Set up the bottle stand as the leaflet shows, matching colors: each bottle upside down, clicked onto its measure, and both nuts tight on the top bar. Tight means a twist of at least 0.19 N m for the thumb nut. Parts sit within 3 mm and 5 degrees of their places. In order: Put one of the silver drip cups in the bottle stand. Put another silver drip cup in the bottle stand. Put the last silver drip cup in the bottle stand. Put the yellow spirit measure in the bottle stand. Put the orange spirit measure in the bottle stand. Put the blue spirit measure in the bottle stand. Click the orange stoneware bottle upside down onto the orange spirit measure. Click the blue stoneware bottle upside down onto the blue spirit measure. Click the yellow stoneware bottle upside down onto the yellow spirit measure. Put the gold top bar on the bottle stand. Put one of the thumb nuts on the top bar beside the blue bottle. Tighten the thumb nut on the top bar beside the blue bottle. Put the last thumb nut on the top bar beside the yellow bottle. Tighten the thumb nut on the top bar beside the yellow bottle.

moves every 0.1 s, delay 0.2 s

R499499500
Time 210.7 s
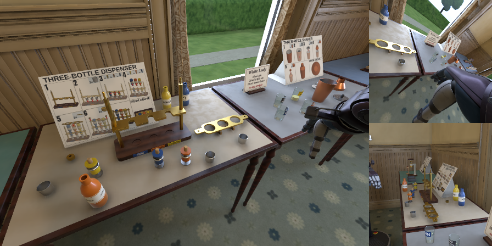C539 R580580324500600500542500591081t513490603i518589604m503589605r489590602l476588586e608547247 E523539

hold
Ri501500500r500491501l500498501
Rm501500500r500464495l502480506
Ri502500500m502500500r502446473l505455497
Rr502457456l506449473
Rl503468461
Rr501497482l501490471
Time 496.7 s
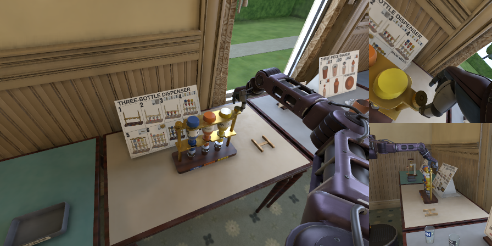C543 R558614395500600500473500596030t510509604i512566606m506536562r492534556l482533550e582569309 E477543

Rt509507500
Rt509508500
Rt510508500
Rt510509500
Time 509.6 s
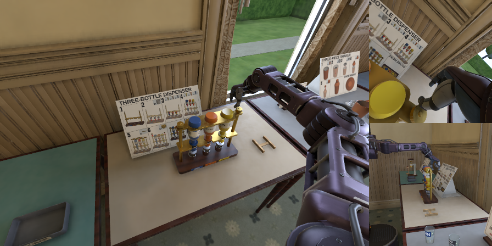C543 R556613398499600500473499596018t519520604i512566606m506536562r492534556l482533550e581569311 E477543

R512504490t476473496
R512505489t476473495
R512505490t477474496
R512505490t478474496
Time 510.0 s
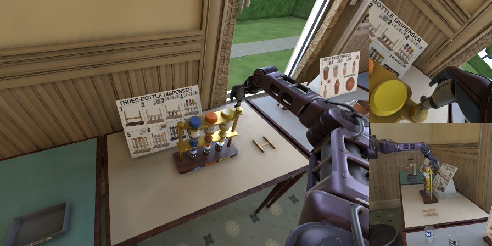C543 R556613396499600501473499596015t516524603i512566606m506536562r492534556l482533550e583569310 E477543

R511505490t481473497
R510505490t484472498
R508506491t487471499
R507505491t489469500
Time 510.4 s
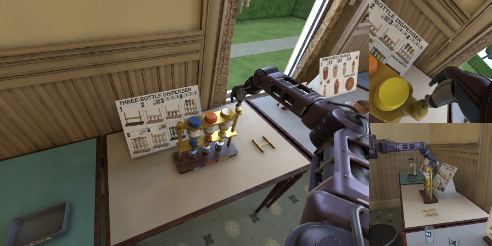C543 R556613395499600501473499596009t509530601i512566606m506536562r492534556l482533550e584569309 E477543

R506505492t490468500
R505504491t493467501
R505504488t494466502
R505504485t496466502
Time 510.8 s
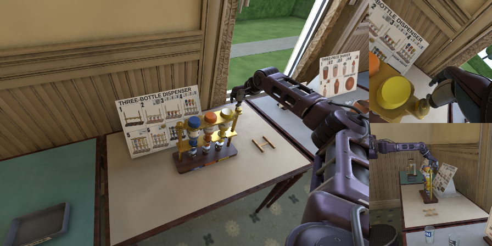C543 R555613394499600501473499596007t508532599i512566606m506536562r492534556l482533550e584569308 E477543

R505503481t498464503
R506502479t498463503
R506494483500501503500
R505486488501502509500t498457506
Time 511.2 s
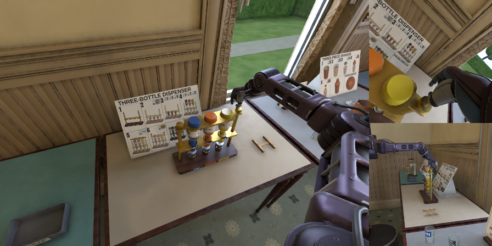C544 R555613391499600501472499596000t507539596i512566606m506536562r492534556l482533550e586568305 E477543

R505482492503504518500
R507481493505506525500t498457505
R506491501507507529500t501482500
R503497511506507529500t505506502
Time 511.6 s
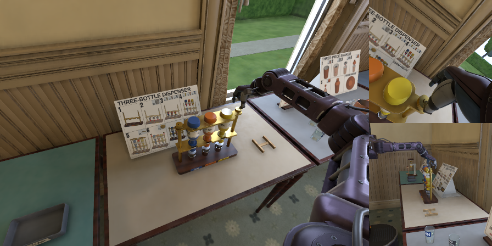C543 R556609390483598503476492597030t506508603i512566606m506536562r492534556l482533550e589568303 E477543

R502498511505507530500t505512503
R504497504505507530500t504511502
R507496498505508530500
R508498493502508529500t502502500
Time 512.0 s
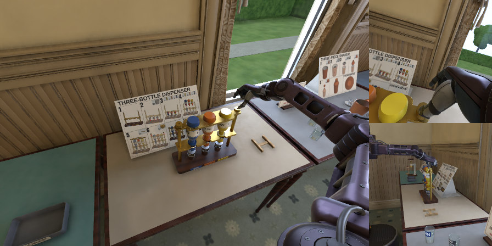C543 R556607394446583514491478597030t510508604i512566606m506536562r492534556l482533550e591571300 E477543

R510502487497509527500
R509507483491508524500t501500500e510510484
R503510487484503513500e503504494
R496514493479498502500e494501508
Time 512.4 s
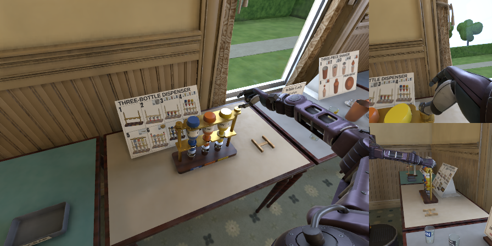C543 R559607391421557522512479597027t512512605i512566606m506536562r492534556l482533550e594576295 E477543

R493517499484497497500e490503513
R493520501492498497500e490509511
R496514500e494507506
R498505499
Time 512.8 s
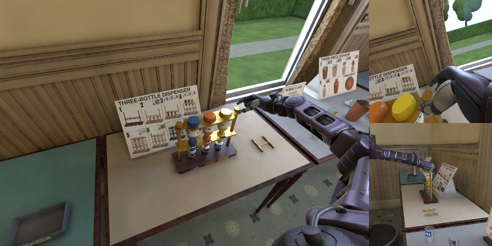C543 R558613388418557509512501599027t512512605i512566606m506536562r492534556l482533550e594577296 E477543

hold
R499499499500500500500
hold
hold
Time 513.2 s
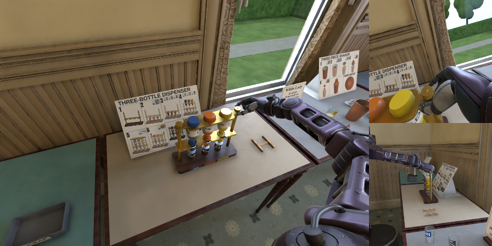C543 R557615389418557508511502599027t512512605i512566606m506536562r492534556l482533550e592579297 E477543

hold
R498498498i500498500
Rt501505499i501494499m500500499r500500499
Rt500503500i500498500m499500500
Rt500505499i500495499
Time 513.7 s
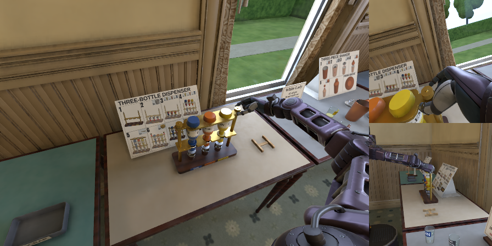C543 R557615389418557508511502599027t512512605i512566606m506536562r492534556l482533550e592579297 E477543

Rt500500501i500501500
Rr500500501
Rt500499500
Rt500506500i500496500
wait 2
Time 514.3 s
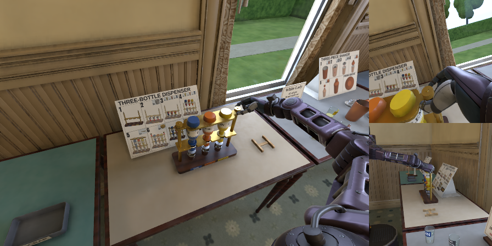C543 R557615388418557508511502599022t513515605i513563605m505536562r492534556l482533550e593578297 E477543

Rt500505500i500496500
Rt500505500i500496500
Rt500505500i499500500
Rt501508498i501492498r500500499
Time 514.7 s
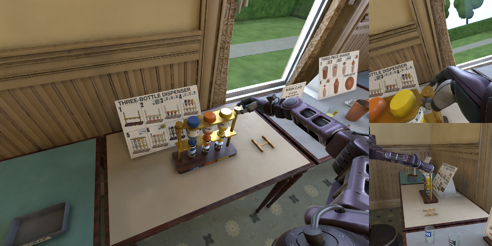C543 R557615388418557508511502599014t513522605i513559605m505536562r492534556l482533550e593578297 E477543

Rt503524490i504475490m501500498r500500497l500500498
Rt505537479i507462479m501500497
Rt506540475i507459475
Rt505540476i505460476m500500497r500500498l500500498
Ri507460476m500500497r500500498
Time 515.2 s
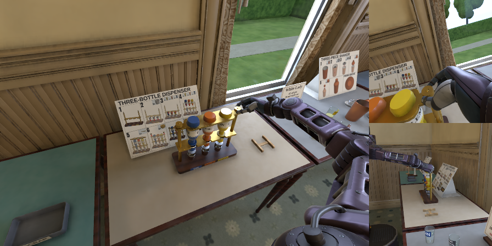C543 R557615388418557508511503599009t513525604i515557605m505536560r492534554l482533548e592578297 E477543

Rr500500498l501500498
R500499500m500500497r500500498l501501498
hold
R500499500500501500500m500500497r500500498l500500498
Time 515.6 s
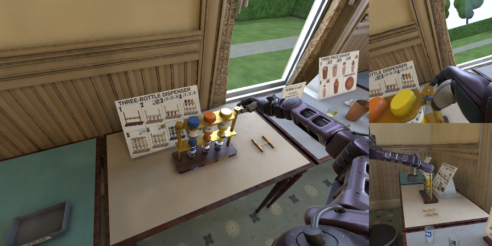C543 R557615388418557508511502599008t512526604i513558605m506536556r492534551l483533546e593578297 E477543

R500499499500508500500
R500499498500515500500
R500499498500512500500t507539476m500501499r500501498l500501499
hold
R501499500
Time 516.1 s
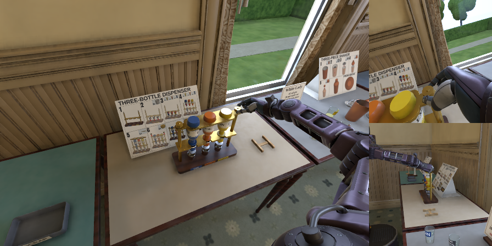C543 R557615388419557515521503598008t511526604i513558605m506536553r492534549l482534544e595576294 E477543

Rt508537478i507458475m500501500r500501499
hold
R501499500500503500500
R501499499500508499500
R501499499501509499500
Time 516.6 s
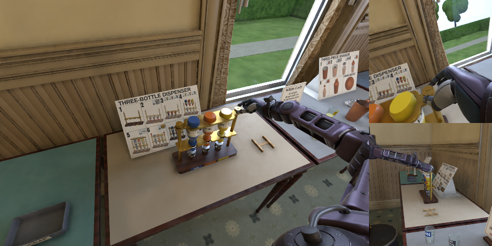C543 R557615388420557518524503597009t511527603i514558605m506538553r492535547l482535543e596575294 E477543

hold
hold
R502499500500501500500
hold
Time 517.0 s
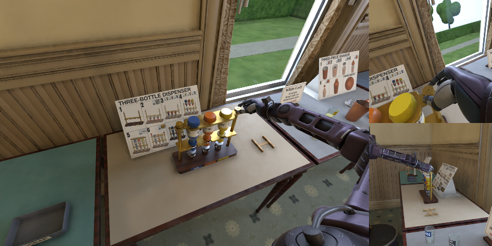C543 R557615388422557525532503595009t511527603i514559605m506538553r492535547l482535543e598572293 E477543

hold
R501499500t509537478i507458475r499501500
Re500507498
Re500511496
Re500513496
Re499514497
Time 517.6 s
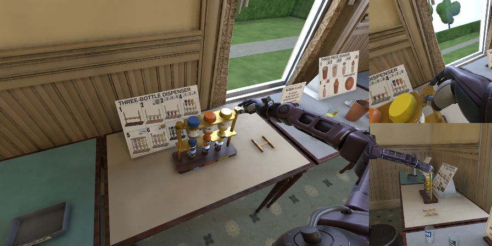C543 R557615388422557525532503595009t512527603i514559605m506538553r491536547l482535543e598573292 E477543

Re499514495
Re497518497
Re496520496
R502499500500504500500e498514495
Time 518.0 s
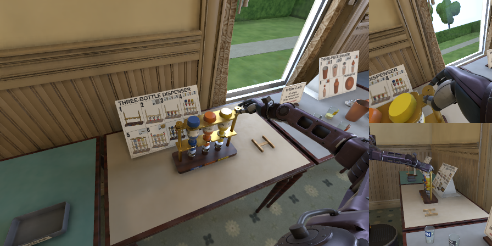C543 R557615388422557525532503595009t512527603i514559605m506538553r491536547l482535543e597578291 E477543

R502500499500511499500e505494495
R502499499501512500500t510537477
R501499499501508500500
hold
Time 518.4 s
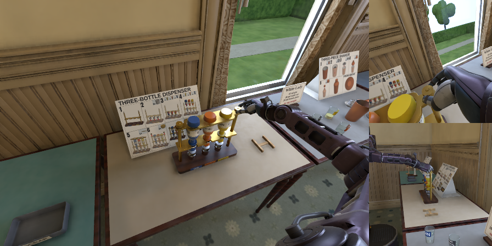C543 R557615388425558531539503592009t512527604i514558605m506538553r491536547l482535543e597582289 E477543

hold
hold
R500499499500507500500
R500499498500512500500
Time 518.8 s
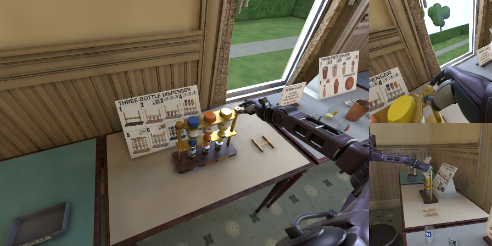C543 R557615388425557534543503590009t512527603i514559605m506538553r491536547l482535543e598580288 E477543

R501498498500511500500
hold
hold
R502499500
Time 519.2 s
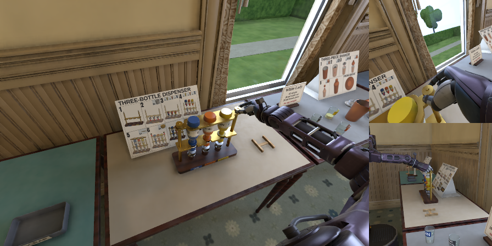C543 R557615387429557541552503585009t512527603i514559605m506538553r491536547l482535543e598582287 E477543

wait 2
R500499499500507500500
R500499499500513500500
R501499499501511500500
hold
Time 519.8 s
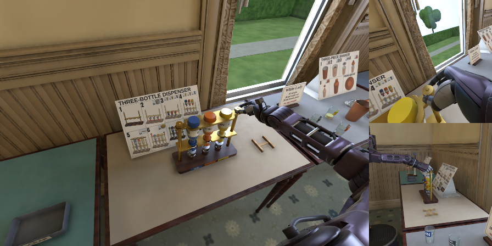C543 R557615388430557543554503584009t512527603i514559605m506538553r491536547l482535543e598584286 E477543

R501499500500502499500
Rt511536478i508457474
hold
hold
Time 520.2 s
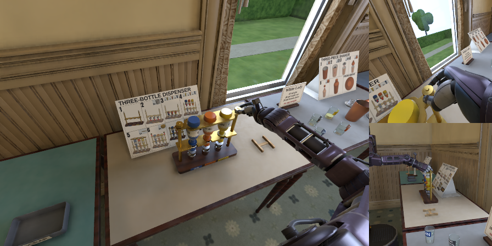C543 R557615388434557549562503579009t511527603i514559605m506538553r491536547l482535543e597590285 E477543

R502499498500507500500
R502498496500512500500i508460477
R502498496500511500500
hold
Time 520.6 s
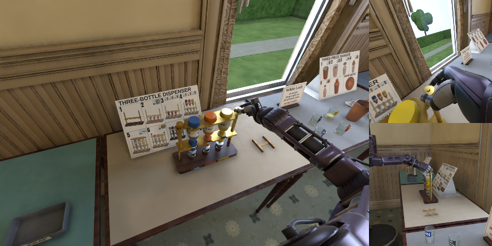C543 R557615388436558551564502577008t517527603i513558604m506538553r491536547l482535543e596591285 E477543

hold
hold
R504499495500507500500t505536479i509459476
R504499494500513500500
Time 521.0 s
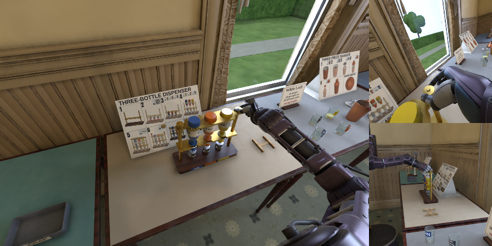C543 R557615388441557557570502571008t517527603i513558605m506538553r491536547l482535543e594596284 E477543

R504499494500511500500
hold
R502499498499502500500t503537478i509459476
R502498497
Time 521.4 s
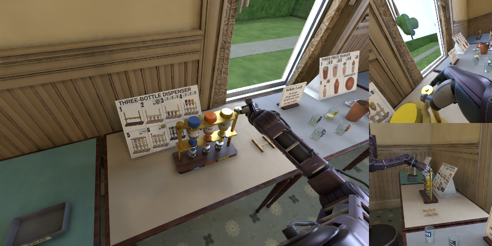C543 R557615387447557563578502563009t518526604i512558605m506538553r491536547l482535543e591601284 E477543

hold
hold
Rt501521492i504477492
Rt500501500i499500500
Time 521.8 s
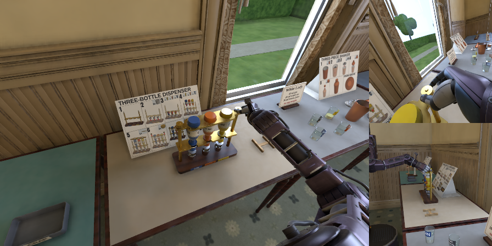C543 R557615387448557563578502562009t517526604i513558605m506538553r491536547l482535543e590601284 E477543

Rt500498500i499503500
Rt500497499i499505500
Rt499491499i500508500m500499502r500500501l500500501
Rt497491499i500505500m500499505r500500503l500499503
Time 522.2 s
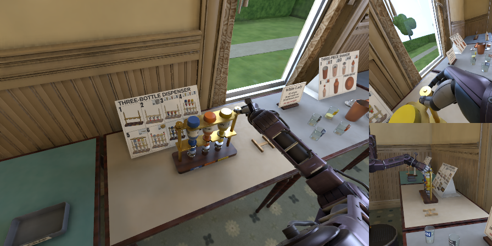C543 R557615387449557564579502562014t517522604i513559605m506538553r491536547l482535543e590601284 E477543

Rt496494500i499501500m500498506r500499504
Rt497499501m500499506r500498505l500499504
Rt498501501m500500504l500499503
Rm500501503r500500502l501499503
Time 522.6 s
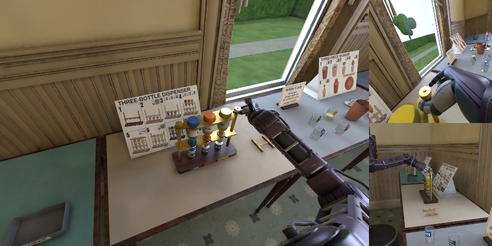C543 R557615387449558563579502562024t514514604i512564605m506536558r491535551l482534546e590601284 E477543

Rr500500502
hold
Rl500500501
Rr500500501
hold
R499500500500496500500
R499500501500489500500
